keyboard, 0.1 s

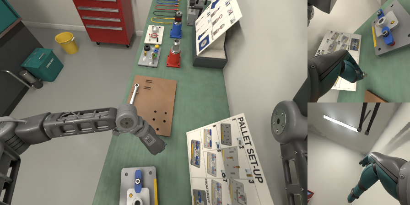R 199 -95 359, -13 37 92, 5 -92 38, 96, tips 15 -12 123, 21 106 124, 4 106 125, -13 107 122. L 21 593 127, 33 92 22, -56 1 83, 0, tips 16 -37 125, 16 -56 126, 6 -44 67, -10 -41 60. Base. Head 6 60. Camera 1597, 0 87 50, 100 0 0

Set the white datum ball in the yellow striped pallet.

L> a2 f1 index 0 -1 0
